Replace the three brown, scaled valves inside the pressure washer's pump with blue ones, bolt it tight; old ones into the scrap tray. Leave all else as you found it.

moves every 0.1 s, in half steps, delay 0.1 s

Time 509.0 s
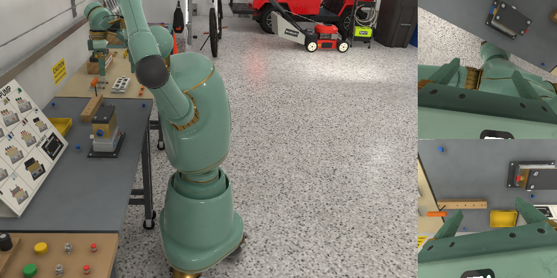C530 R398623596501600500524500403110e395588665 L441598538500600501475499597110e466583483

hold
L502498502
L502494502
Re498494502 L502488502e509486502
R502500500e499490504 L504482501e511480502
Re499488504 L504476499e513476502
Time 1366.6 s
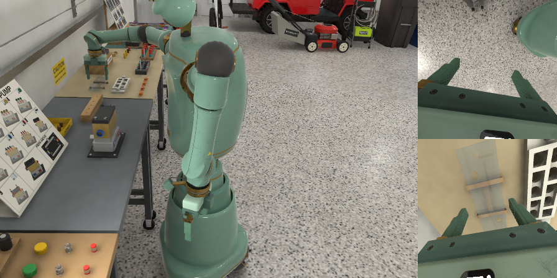C530 R357673706500600501600500503086e429607696 L499690446500600501534499594110e507563446

R502510502
R500510502
R500510502
R502510500
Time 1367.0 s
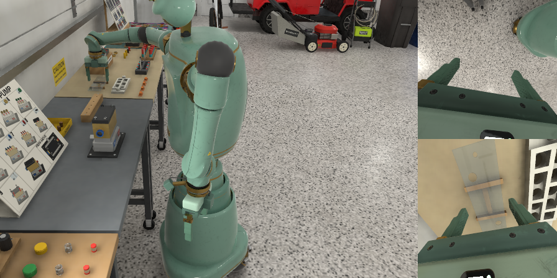C530 R358675707500600501600500503086e429607696 L499690446500600501534499594110e507563446

R502510500
R502510500
R500510500
R500510500
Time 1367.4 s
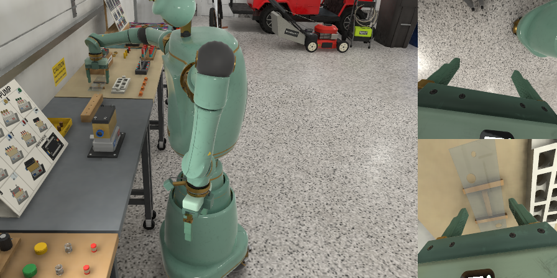C530 R358678707500600501600500503086e429608696 L499690446500600501534499594110e507563446

R502510502
R502510502
R502508500
R502506500
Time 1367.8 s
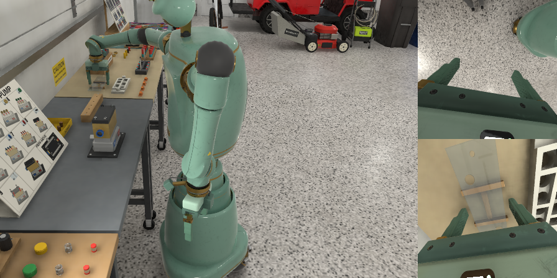C530 R358680707500600501600500503086e428609696 L499690446500600501534499594110e507563446

hold
hold
R500498500
R500498500502500500494
hold
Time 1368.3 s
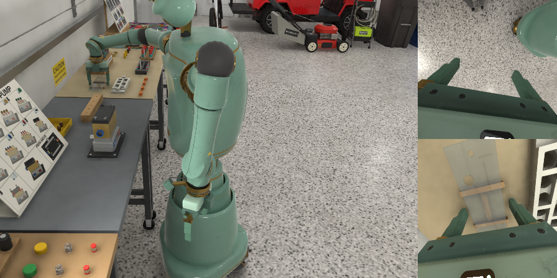C530 R358681707500600501600500503086e428609696 L499690446500600501534499594110e507563446

R498500500500500500494
hold
R500500500500500500494
hold
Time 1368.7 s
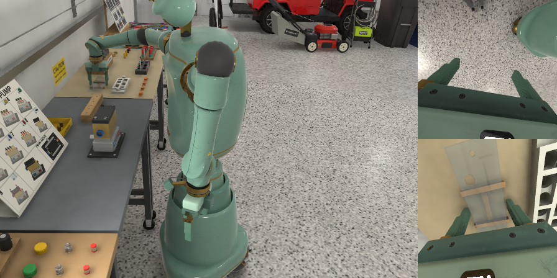C530 R358681707500600501600500503076e428609696 L499690446500600501534499594110e507563446

R502500500500500500494
hold
R500498500500500500494
hold
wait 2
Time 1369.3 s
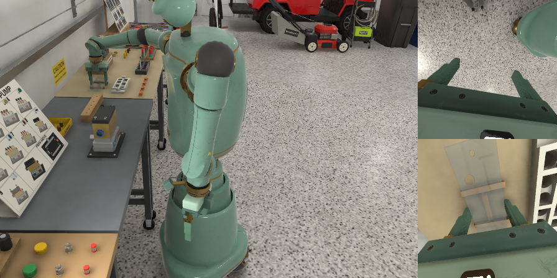C530 R358681707500600501600500503067e428609696 L499690446500600501534499594110e507563446

hold
R502496500
R500492500
R500492502
R500492500
R500490500
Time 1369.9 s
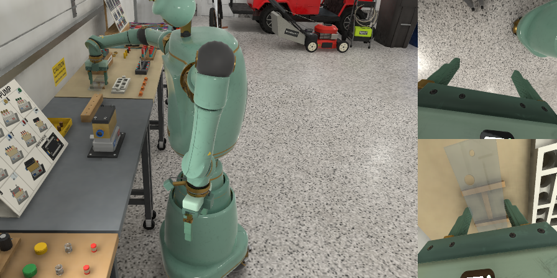C530 R358680707500600501600500503067e428609696 L499690446500600501534499594110e507563446

R500488500
R500486500
R502486500
R502486500
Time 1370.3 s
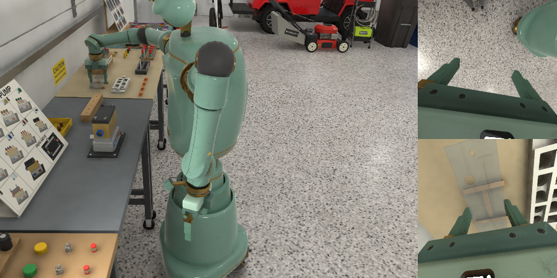C530 R358677707500600501600500503067e428608696 L499690446500600501534499594110e507563446

R500490500
R500494500
hold
hold
hold
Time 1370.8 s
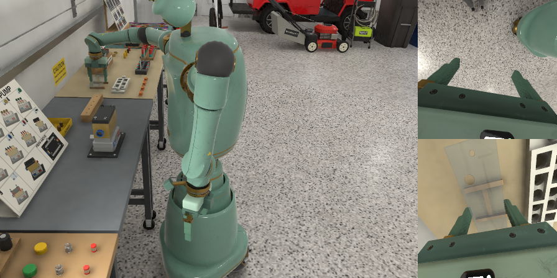C530 R358676707500600501600500503067e429608696 L499690446500600501534499594110e507563446

L497498496498496500500
L488494488496480501500
L474488481491456504500
L464480472487434505500
L456470470487412507500
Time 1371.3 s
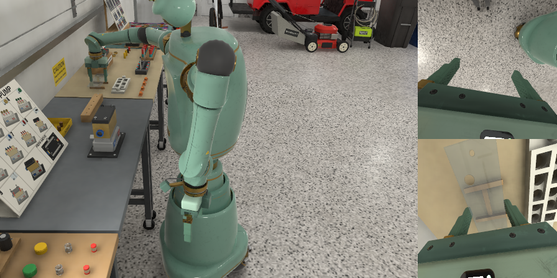C530 R358676707500600501600500503067e429608696 L496688444499600497518503598110e509562447

L452460470488392510500
L450450481492376512500
L453442497498364513500
L457436518504356511500e542490518
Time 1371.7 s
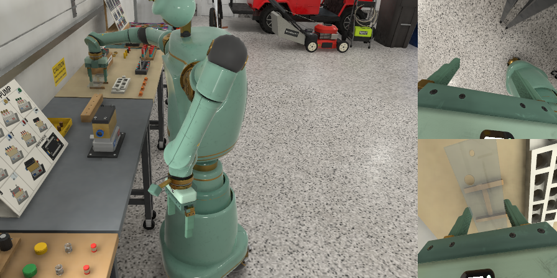C530 R358676707500600501600500503067e429608696 L486680438500599487441510580110e515559450

L461428540514354510500e551494521
L465422562523356506500e553498523
Re500492500 L466416580531364500500e553502521
L470412591538378495500e550506519
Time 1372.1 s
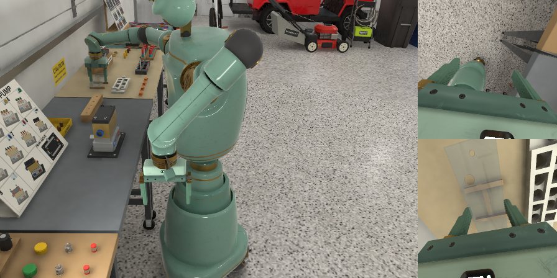C530 R358676707500600501600500503067e429608696 L478664447503600498401502483110e525557455

L475410596541394490500e546508518
L481414593540410486500e542510517
L487420584538428485500e535512514
L493432569534446485500e529512511
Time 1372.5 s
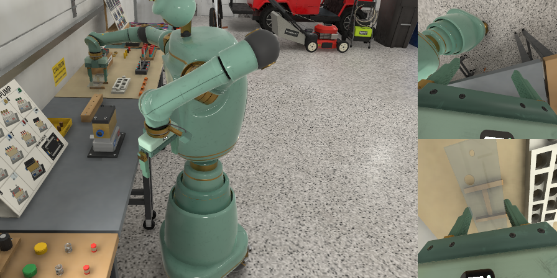C530 R358676707500600501600500503067e429607696 L472644467499596528447523419110e536558459

L497448549526464489500e520510506
L499468529517480493500e511506502
L500488512e504504499
L501498504504498499500
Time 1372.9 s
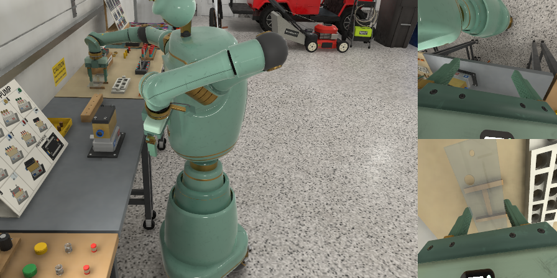C530 R358676707500600501600500503067e429607696 L471632479496589545476543413110e540560461

hold
hold
hold
Le508524488
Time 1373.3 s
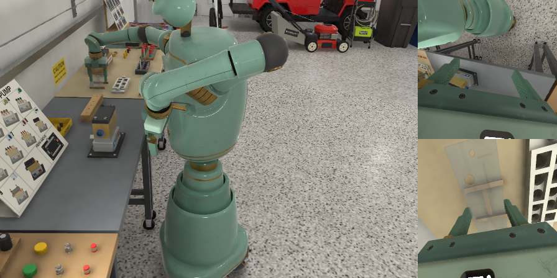C530 R358676707500600501600500503067e429607696 L471632479496589546477544413110e541560461

Le518552474
Le518566468
Le512570469
Le509568474
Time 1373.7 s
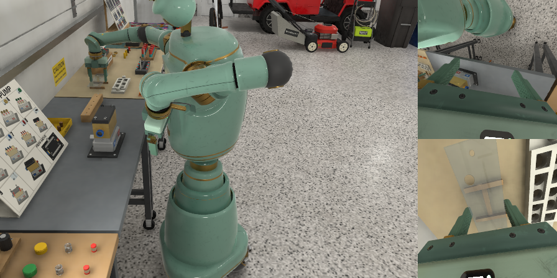C530 R358676707500600501600500503067e428606696 L471632479496589546477544413110e544570457

L500500500e504566477
Le500562478
Le496558480
Le495556483
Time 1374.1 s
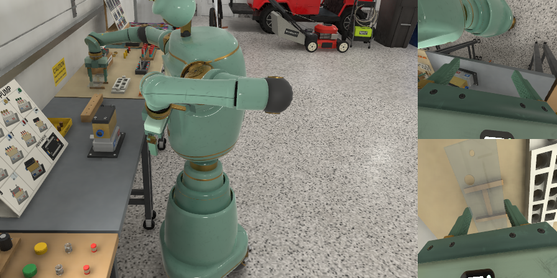C530 R358676707500600501600500503067e428607696 L471632479496589546477544413110e545584451

Le493554485
Le492550487
Le488546488
Le488544490
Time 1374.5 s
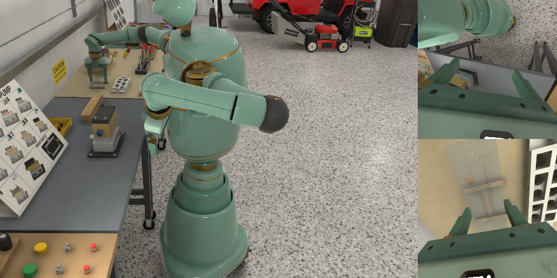C530 R358676707500600501600500503067e428607696 L471632479496589546477544413110e544596448

Le484542491
Le486542492
Le484544491
Le484540493
